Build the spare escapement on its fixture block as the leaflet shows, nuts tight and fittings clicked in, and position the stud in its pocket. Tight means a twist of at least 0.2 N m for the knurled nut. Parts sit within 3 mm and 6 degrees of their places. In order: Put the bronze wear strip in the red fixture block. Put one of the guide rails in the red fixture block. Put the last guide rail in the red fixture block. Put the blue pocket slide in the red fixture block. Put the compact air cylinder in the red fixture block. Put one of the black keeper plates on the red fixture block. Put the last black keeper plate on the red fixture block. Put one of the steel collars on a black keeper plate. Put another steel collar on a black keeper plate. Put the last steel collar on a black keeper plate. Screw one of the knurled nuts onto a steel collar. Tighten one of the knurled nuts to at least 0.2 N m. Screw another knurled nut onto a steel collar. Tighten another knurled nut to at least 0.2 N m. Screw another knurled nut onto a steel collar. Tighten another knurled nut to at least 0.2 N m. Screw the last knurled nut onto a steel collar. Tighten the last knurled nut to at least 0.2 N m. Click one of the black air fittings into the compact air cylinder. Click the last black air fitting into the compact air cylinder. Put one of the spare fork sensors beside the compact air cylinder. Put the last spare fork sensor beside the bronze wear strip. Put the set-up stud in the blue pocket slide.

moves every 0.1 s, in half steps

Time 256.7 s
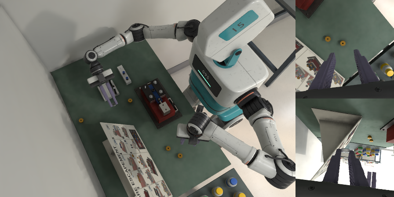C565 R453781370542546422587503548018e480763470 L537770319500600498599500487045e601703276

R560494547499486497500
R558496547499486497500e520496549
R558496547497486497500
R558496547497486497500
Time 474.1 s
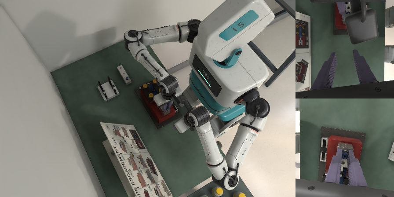C565 R514793370502600501413502450014e476732431 L528773341484596521579500561040e571758279

hold
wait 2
R500502500
R500504500
R500506500
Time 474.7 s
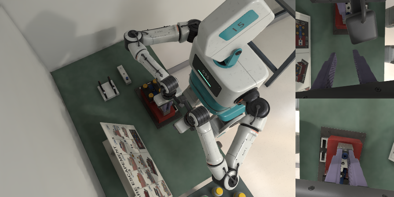C565 R514794370502600500413502450014e476732431 L528773341484596521579500561040e571758279

R500506500
R500506500
R499508502
R499510502
R499510502
R499512502
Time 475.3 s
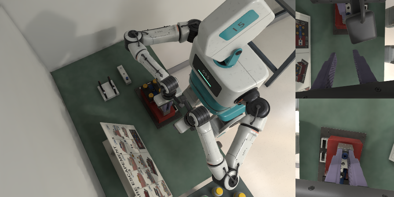C565 R514794370502600500413502450014e476733431 L528773342484596521579500561040e571758279

hold
R499514502
hold
R499514502500500500500
hold
hold
R499516502
R499518502
R499520502
R499522502
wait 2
R499520502
R499518502
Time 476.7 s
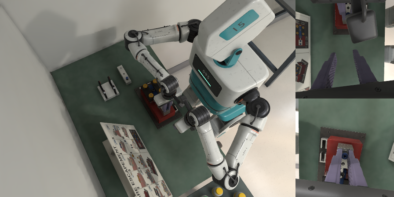C565 R514794370502600500413502450014e476733432 L528773342484596521579500561040e571758279

R499514502
R499512502
R499508502
R500504500
R500500500
R500498500
R499496502
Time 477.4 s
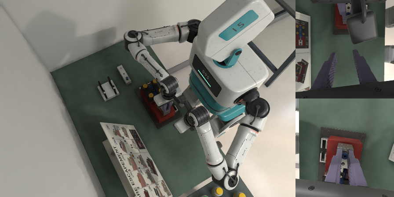C565 R514794370502600500413502450014e476733431 L527773341484596521579500561040e571758279

R501494503
hold
hold
hold
R500498500
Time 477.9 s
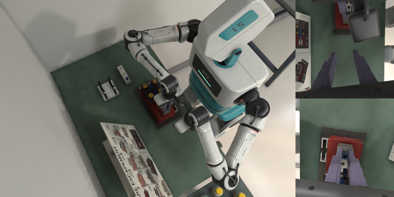C565 R514793370502600500413502450014e476732432 L527773341484596521579500561040e571758279

R501496498
hold
R500498500
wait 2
R500502500
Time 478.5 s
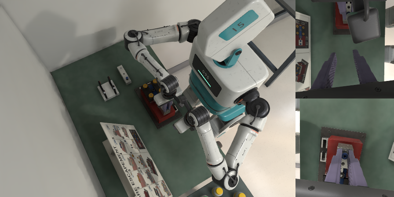C565 R514793370502600500413502450014e476732431 L527773341484596521579500561040e571758279

R500504500
R499506502
R499506502
R500506500
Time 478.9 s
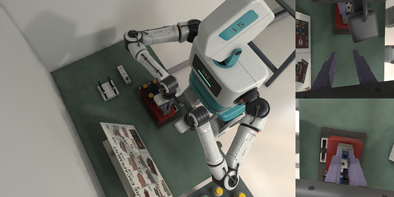C565 R514794370502600500413502450014e476733432 L528773341484596521579500561040e571758279

R500506500
hold
hold
R500508500500500500514
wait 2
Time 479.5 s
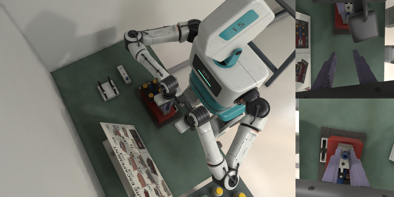C565 R514795370502600500413502450027e476733432 L528773341484596521579500561040e571758279

hold
hold
hold
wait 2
R500486500
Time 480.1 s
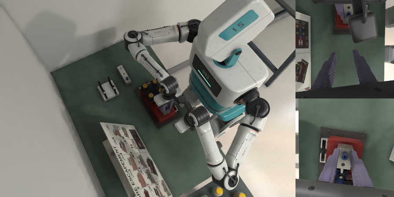C565 R514795370502600500413502450028e476733432 L527773341484596521579500561040e571758279

R500472500
R500468500
R497470501
R489470513
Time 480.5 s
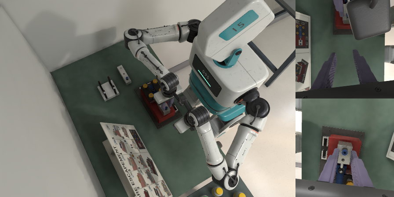C565 R514789370502600500413502450028e476730432 L528773341484596521579500561040e571758279

R479468531
R462470551
R445476564
R438488568500502500500e495500593
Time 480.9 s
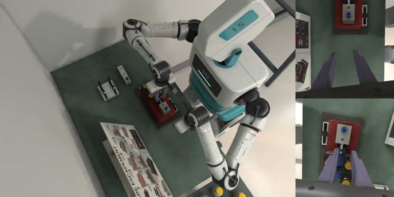C565 R504782382502600499413502451028e474729445 L528773341484596521579500561040e571758279

R436498567
R435502569
R432502570502502501500
R431502570
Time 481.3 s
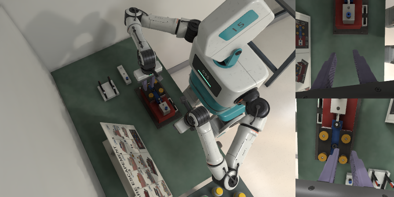C565 R489782398502600499412502452028e475731466 L528773341484596521579500561040e571758279

R431502568
R431504568502502501500
R431504570e527504570
R431506570
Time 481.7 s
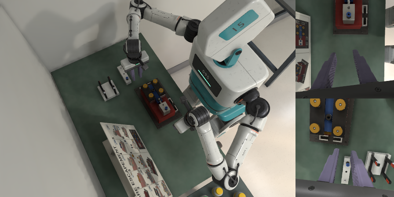C565 R474783413502600500412502452028e480734483 L527773341484596521579500561040e572758279

R434512567
R445534558502502501500
R455558548
R463574541
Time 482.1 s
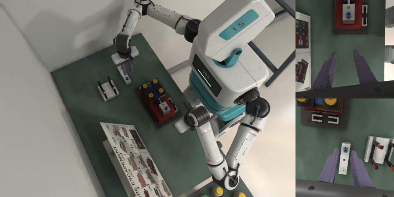C565 R462792425503600500412503453028e486737493 L528773341484596521579500561040e572758279

R472582533499500502500
R482580522
R491572510
R497554503
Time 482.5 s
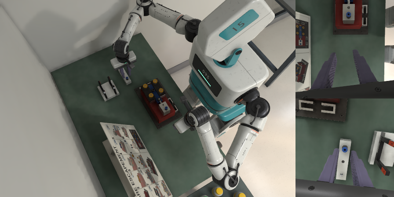C565 R459809429503600500412502453028e489742497 L528773341484596521579500561040e572758279

R500536500
R502518501
R503506499
hold
R500500500
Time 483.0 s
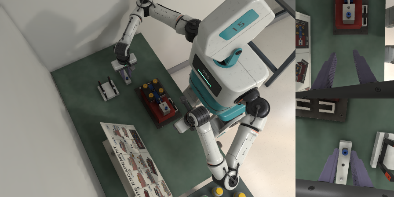C565 R459813429502600500412502453028e489743497 L528773341484596521579500561040e572758279

R500502500500500500503
R501508498
R501516496
R501522496
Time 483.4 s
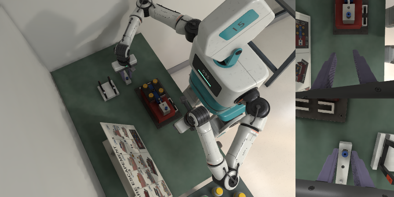C565 R459815429502600500412502453031e489744497 L528773341484596521579500561040e572758279

R501522496500500500495
R501512498
hold
R500500500500500500505
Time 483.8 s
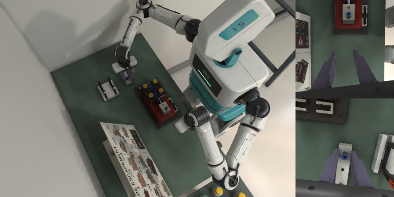C565 R459818429502600500412502453026e489745497 L528773341484596521579500561040e572758279

hold
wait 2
R500500500500500500474
hold
hold
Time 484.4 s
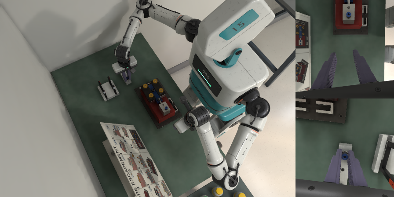C565 R459818429502600500412502453014e489745497 L528773341484596521579500561040e572758279

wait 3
R500494500
R500488500
R500484500
R500486500
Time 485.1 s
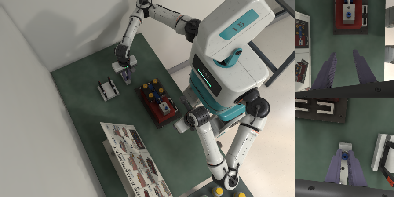C565 R459815429502600500412502453014e489744497 L528773341484596521579500561040e572758279

R500486500
R500484500e499488502
R502472501
R503452499
